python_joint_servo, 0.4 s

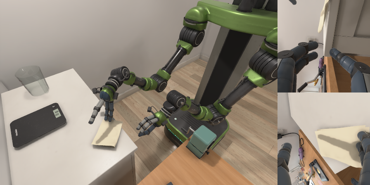R joints -1 42 89 -140 51 -29, 827 -107 849, 64 38 -67, -57 -34 -74, 126, tips 0 -75 146, 12 73 147, -12 73 147. L joints -27 20 112 -20 -85 20, 701 21 784, 100 0 -1, -1 0 -100, 22, tips 0 20 146, 12 -19 147, -12 -19 146. Torso joints 258. Camera 931 300 1366, -45 -58 -68, -78 62 -1
right.servo_j([-0.009, 0.739, 1.559, -2.442, 0.899, -0.506])
right.gripper.move(0.126)
right.move_thumb(0.000, -0.075, 0.146)
right.move_index(0.012, 0.073, 0.147)
right.move_middle(-0.012, 0.073, 0.147)
left.servo_j([-0.466, 0.341, 1.953, -0.352, -1.487, 0.343])
left.gripper.move(0.022)
left.move_thumb(0.000, 0.020, 0.146)
left.move_index(0.012, -0.019, 0.147)
left.move_middle(-0.012, -0.019, 0.146)
torso.move(0.258)

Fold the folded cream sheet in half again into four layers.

right.servo_j([0.048, 0.795, 1.412, -2.032, 1.008, -0.802])
right.move_index(0.012, 0.076, 0.146)
right.move_middle(-0.012, 0.075, 0.146)
left.servo_j([-0.466, 0.342, 1.952, -0.351, -1.487, 0.343])
left.move_middle(-0.012, -0.020, 0.146)
